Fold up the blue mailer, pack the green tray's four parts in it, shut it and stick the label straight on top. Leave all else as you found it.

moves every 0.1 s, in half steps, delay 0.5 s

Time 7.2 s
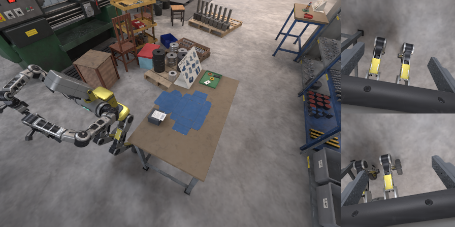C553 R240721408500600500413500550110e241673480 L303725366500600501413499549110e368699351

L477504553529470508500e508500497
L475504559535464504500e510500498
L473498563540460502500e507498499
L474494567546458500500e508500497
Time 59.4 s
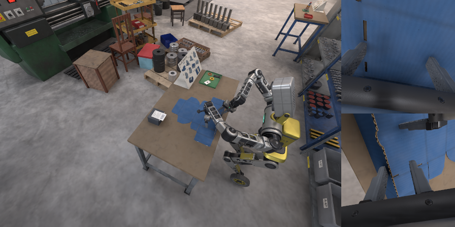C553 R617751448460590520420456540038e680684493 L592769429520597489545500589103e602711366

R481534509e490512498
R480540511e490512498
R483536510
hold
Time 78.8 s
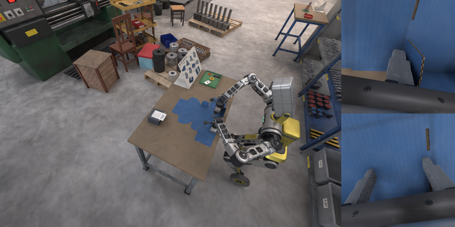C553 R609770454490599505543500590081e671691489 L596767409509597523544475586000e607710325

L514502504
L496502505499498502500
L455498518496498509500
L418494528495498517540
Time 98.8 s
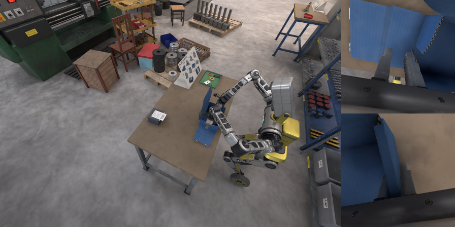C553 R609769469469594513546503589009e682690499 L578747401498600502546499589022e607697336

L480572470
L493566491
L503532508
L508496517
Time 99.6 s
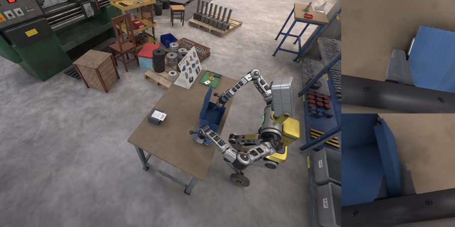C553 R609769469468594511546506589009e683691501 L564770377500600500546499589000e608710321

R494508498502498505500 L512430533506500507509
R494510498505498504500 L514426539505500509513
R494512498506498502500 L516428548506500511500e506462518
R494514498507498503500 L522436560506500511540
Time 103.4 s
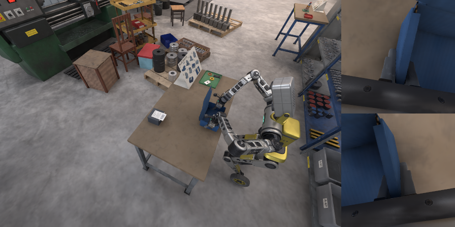C553 R609769470470594515546500589009e681690499 L582767418468593517546500589009e605702338

L500538500499500497500
hold
hold
R496504500 L500518500
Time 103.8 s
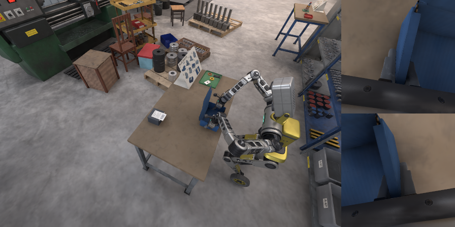C553 R609769470470594515546500589009e681690499 L582768418467593517546500589010e605702338

R497496503 L501504503
R514496508 L516500509
R533494514 L533500519502502501500
R545496517501502503500e535482519 L543502521
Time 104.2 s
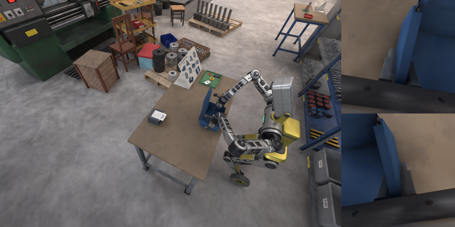C553 R609769470470594515546500589009e681691499 L582768418468593517545500589009e605702338

R542500514e532484516 L540504519500502500500
R525500507 L526504511500502500500
hold
hold
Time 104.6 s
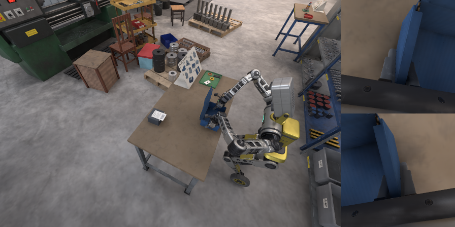C553 R612768471469594516546500589009e683690500 L585768419469594517546500589009e605702339

hold
B501500500
B508500500
B521500500
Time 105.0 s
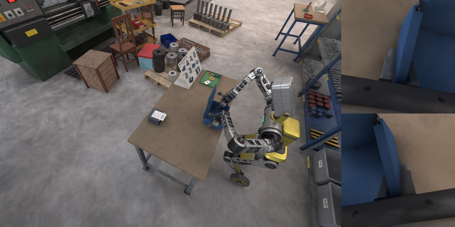C553 R619768474469594516547500588009e689687503 L591768422469594517547500588009e604701342

B536500500
B548500500
B555500500
B558500500
B557500500
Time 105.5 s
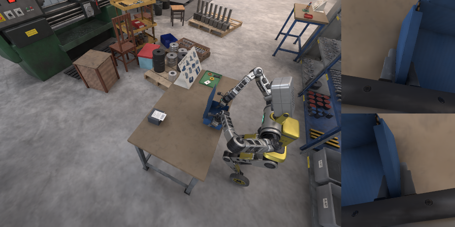C553 R617768474469594517547500588009e688687504 L590768422469594517547500588009e603701343

B552500500
B543500500
B531500500
B516500500
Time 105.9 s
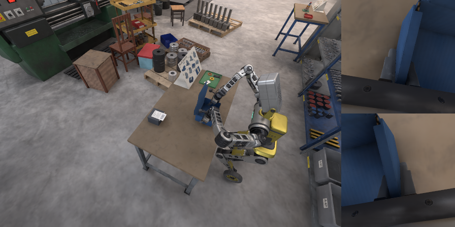C553 R598768485469594516547500588009e671687513 L570768433469594517547500588009e586701352

hold
hold
R501498498
hold
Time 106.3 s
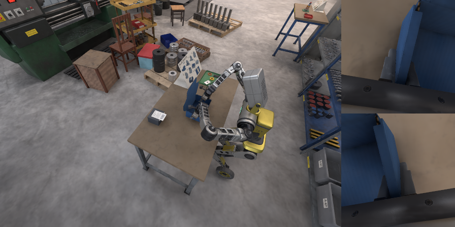C553 R579768495470594516547500588009e650687524 L551768443470594516547500588009e566701362

hold
R505464498499498497515 L505466498499498497515
R510428496498498495500 L512432498496498494500
R517410496496498494500 L517408496496498494500
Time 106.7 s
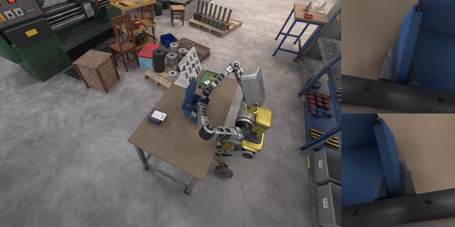C553 R577768496469594516547500588009e647687526 L549768444469594517547500588009e562701364

R525412498495500491536e535472500 L521410487494500493500
R545422506495500491500e551474507 L529424462496500494500
R566438517497500492500 L538442440498500495500
R581454528496500494500 L543460425497500497500e525490430
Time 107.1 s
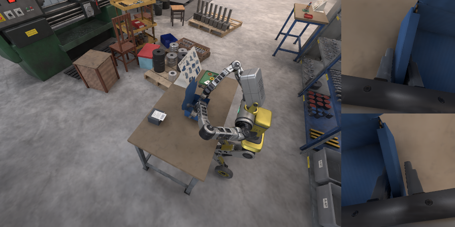C553 R577763495470594516547500588024e648686526 L550763444471594516547500589024e563700364

R578464531498500495500 L544474417497500497500e528498423
R550480519 L548478414e530508419
L548478414
R502502501 L548478414499500497500
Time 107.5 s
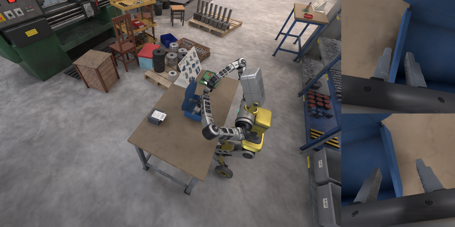C553 R586745496476596513546500589060e657680527 L556746438475596513546500589024e566693360

L548478414
L548478412497500497500
L545480419
L527488451
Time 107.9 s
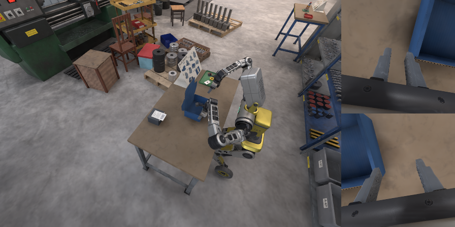C553 R599738501478597511546500589060e672681532 L566739420477596512547500589024e572693344

L510498482
hold
hold
hold
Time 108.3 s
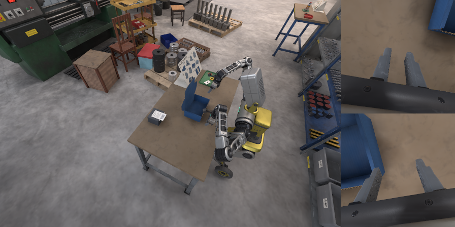C553 R599738501479597511546500589060e672681532 L576734401478597512547500588024e581699327

hold
L500498500
R503498499 L503496499
hold
R503498499
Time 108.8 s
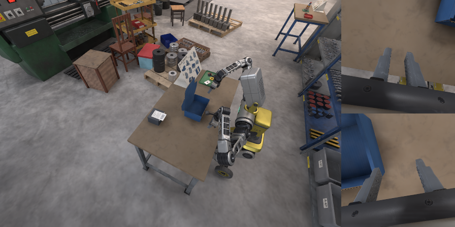C553 R599738501479597511546500589060e672681532 L579733397479597511547500588024e584703323

hold
hold
R522504540500498500492
R543508582498498499500
R554510597498498499500e582554537
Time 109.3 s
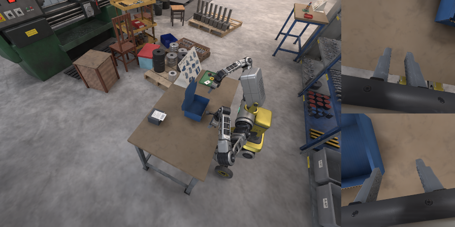C553 R599738501479597511546500589060e672680532 L579732397479597511547500588024e584702323

R553510594501496498500e578552527
R551510594501496498500e570564525
R551510595499496497500e558572522
R551510595e555564513
R551508594501496498500e552554505
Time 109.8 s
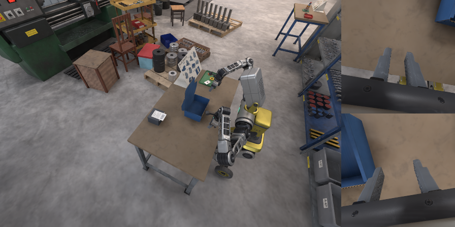C553 R604739510478597511546500589052e680686537 L579733397479597511547500588024e584702323

R553508594e548550501
R553508594501498498500e539546499
R551508594501496498500e534540497
R551508595501496498500e526530496
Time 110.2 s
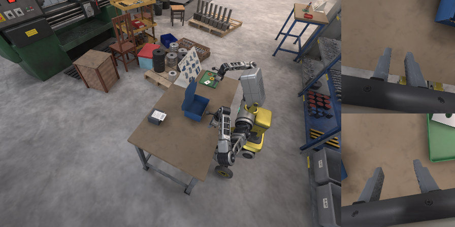C553 R615741531479597509543501590052e696700542 L579732397479597511547500588024e584702323

R550510597501496498500
R551510595
R551518594501498498500
R550526591
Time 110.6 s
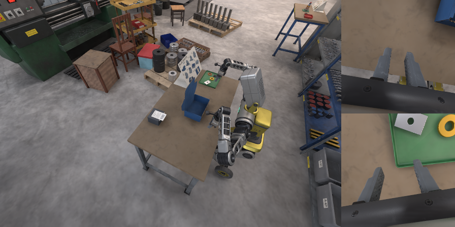C553 R627743551479597508541501591052e707711543 L579732397479597511547500588024e584702323

R547536589501498498500
R542542581
R525528550
R507510518
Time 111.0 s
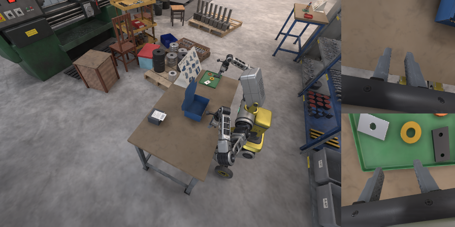C553 R638745572480598507538501593052e711717542 L579733397479597511547500588024e584702323

hold
hold
hold
hold
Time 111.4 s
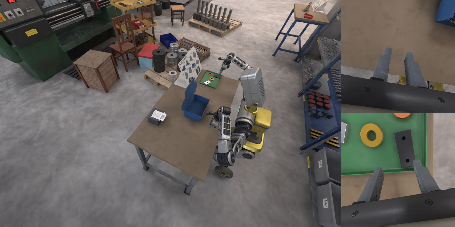C553 R648752591481598506536501593052e711719542 L579733397479597511547500588024e584702323

R498498499
hold
hold
hold
R487514505
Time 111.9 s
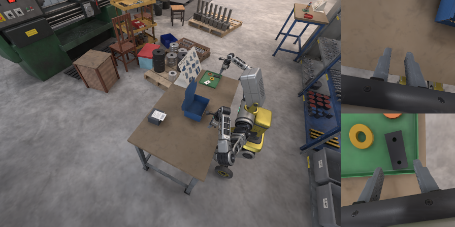C553 R649754593481598507537501593052e711719542 L579733397479597511547500588024e584702323

R474528511
R469534511
R472534510
R483530508
R495524502
R501522498
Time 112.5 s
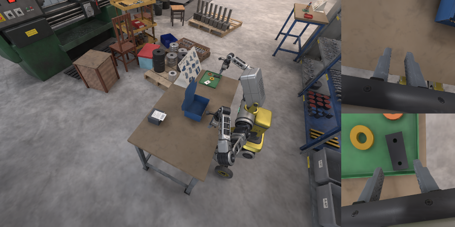C553 R648755594480598507537501593052e710719543 L579732397479597511547500588024e584702323

R500524500
R500524500
R500522500
R500514500
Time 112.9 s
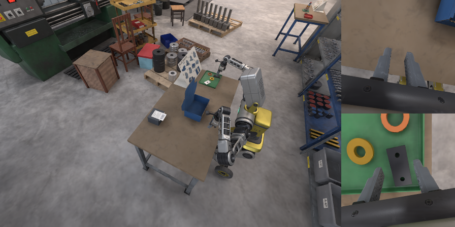C553 R642763596481598507537501593052e706717544 L579733397479597511547500588024e584702323

hold
hold
hold
hold
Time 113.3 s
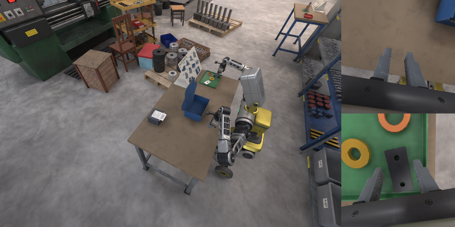C553 R642767596481598507537501593052e707718544 L579733397479597511547500588024e584702323

hold
R502500501
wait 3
R500500500500500500460
R500500500500500500460
R500500500500500500463
hold
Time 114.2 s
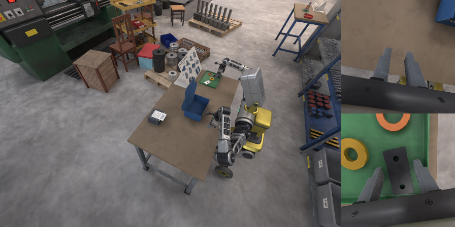C553 R642769596481598507537501593052e707719544 L579733397479597511547500588024e584702323

hold
hold
hold
hold
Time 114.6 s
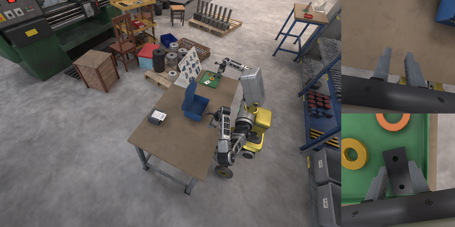C553 R642769596481598507537501593035e707719544 L579733397479597511547500588024e584702323

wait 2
R500472500
R500440500
R499410497 L500500500
R495398491
R478412465500502500500
R462438436
R450466418501502498500
R445486409500502500500
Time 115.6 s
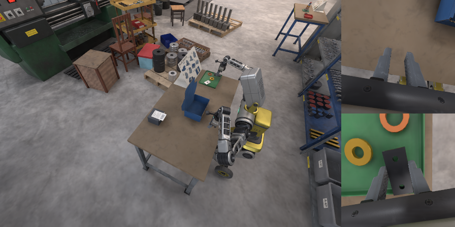C553 R643760596481598507537501593035e706717544 L579733397479597511547500588024e584702323

R445498405
R445500405499502502500e487482501
R443498404
R444496402
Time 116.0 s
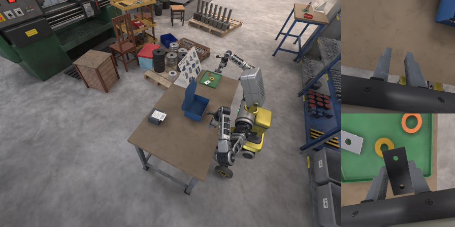C553 R637744586481598508538500593035e704713544 L579733397479597511547500588024e584702323

R444498402498502499500
R443496404
R443496404e450460496
R444496407499502502500e445456492
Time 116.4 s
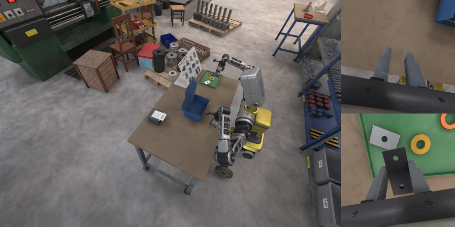C553 R625743565481598509539500592035e703711544 L579732397479597511547500588024e584702323

R444496407e439458489
R445496405e432462486
R445496405498502499500e426460479
R443498404e422460473
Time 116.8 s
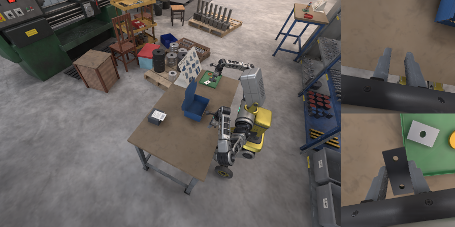C553 R613742544481598509540500591035e694705544 L579733397479597511547500588024e584702323

R443496404499502502500e421464466
R445498405e421468462
R444496407e419472455
R444494407500502500500e420476448
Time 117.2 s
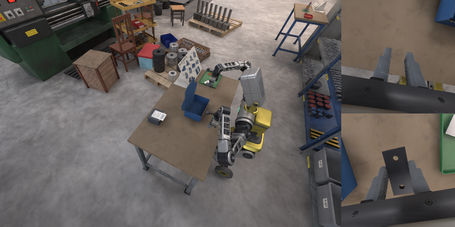C553 R599742520482598509542500591035e677694541 L579733397479597511547500588024e584702323

R445496405e422480443
R445496405e425482437
R447498406499502502500e429488433
R447498406e433494428
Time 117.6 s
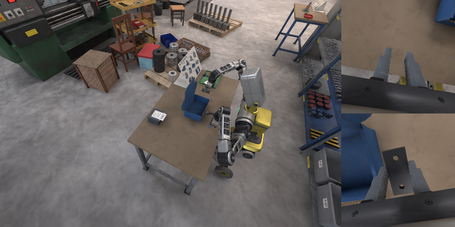C553 R588742502481598509543500590035e663688534 L579732397479597511547500588024e584702323

R447496406e435498422
R446496407500502500500e439502418
R448510413e443512419
R452530423e450524429
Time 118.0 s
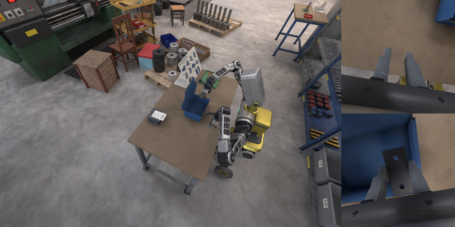C553 R576741481482598509544500590035e645683521 L579732397479597511547500588024e584702323

R470564453499502502500e463532460
R489592485e475536492
R498596499e482536506
R499582502e485532504
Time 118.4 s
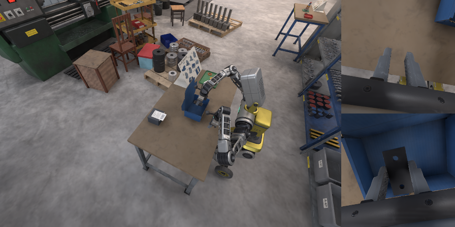C553 R564741460482598510546500589035e631683504 L579732397479597511547500588024e584702323

R500560500e488524502
R502540501e493516501
R502518501
hold
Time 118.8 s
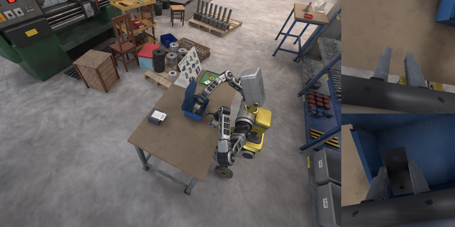C553 R559757451482598510547500588035e622689494 L579733397479597511547500588024e584702323

hold
R499500502500500500515
R499500502500500500511
R500492500
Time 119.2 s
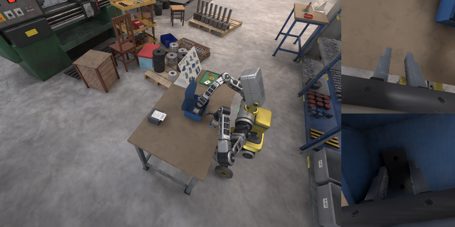C553 R559769451481598509547500588035e619695494 L579733397479597511547500588024e584702323

R500454500
R502414501
R502394501500504500500e520456493
R503396508500510500517e522456490
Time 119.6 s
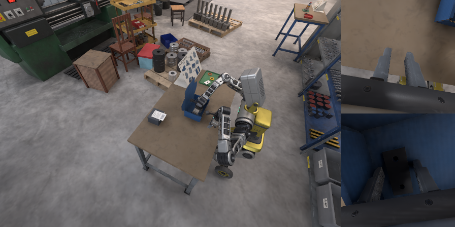C553 R559769451481598509547500588049e619695494 L579733397479597511547500588024e584702323

R518420534500514500500e530460515
R535446565501518498500e543466547
R548472586500518500500e550476567
R552492592500516500500e557486576
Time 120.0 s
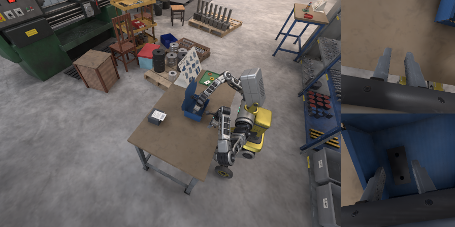C553 R559756451481598509547500588046e621692495 L579733397479597511547500588024e584702323

R553502594501516498500e558492573
R551502594501516498500e562496568
R551500594500514500500e566500565
R552500596500514500500e567506561
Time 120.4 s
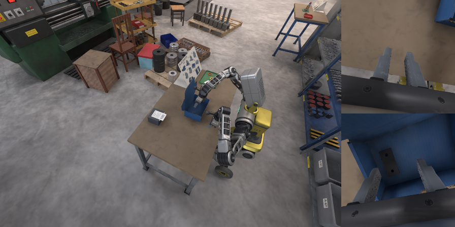C553 R564740461483598512557500582063e628683499 L579732397479597511547500588024e584702323

R552500596501516498500e568510555
R550502593501516498500e566512550
R549502595501516498500e567516546
R548502597501514498500e567520542
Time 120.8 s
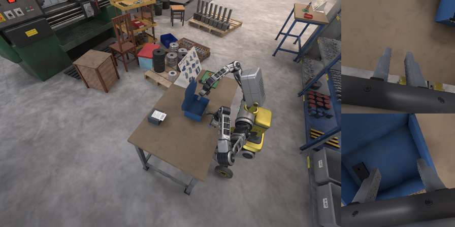C553 R576740482484598514566501575063e641680515 L579733397479597511547500588024e584702323

R546502596500514500500e567524537
R545502598500516500500e565524532
R543504599501516498500e558526527
R541504598501516498500e552528522
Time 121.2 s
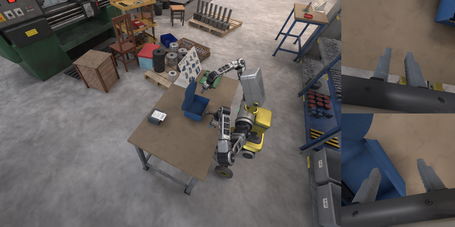C553 R587740503486598515574501567063e656682528 L579732397479597511547500588024e584702323

R541504598500516500500e549528519
R540506600502514501500e546528515
R539508602503514499500e538526512
R537508603501516498500e528524510
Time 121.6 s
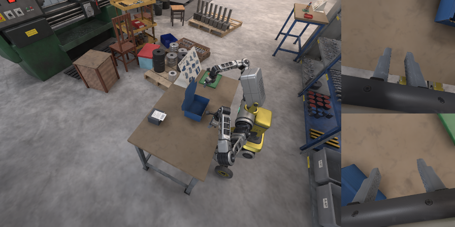C553 R597741525487598516582501558063e671688537 L579732397479597511547500588024e584702323

R536506600500516500500e521528511
R537508601500516500500e517532512
R538508599502514501500e514526508
R538510599503514499500e507516505
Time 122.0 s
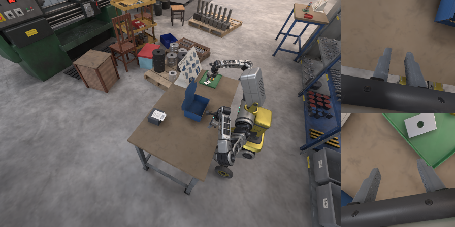C553 R606742547490598518588501548063e683694541 L579733397479597511547500588024e584702323

R538516599502514501500e500512504
R539528597500514500500
R536540594500512500500
R530544582503508499500
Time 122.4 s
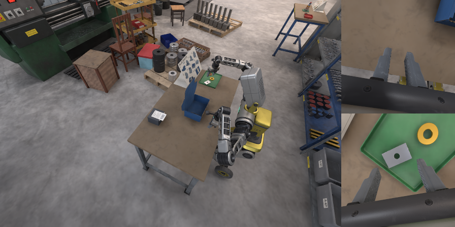C553 R614744569492598518593501537063e688700543 L579733397479597511547500588024e584702323

R516528548503504499500
R504508515502502501500
hold
R498500499
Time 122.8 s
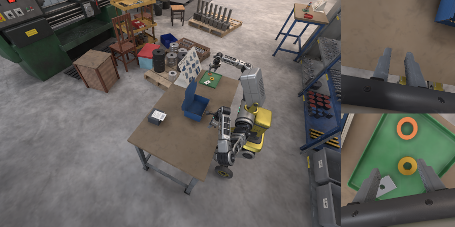C553 R623749591494598519596501528063e688704544 L579733397479597511547500588024e584702323

hold
hold
R498500499
hold
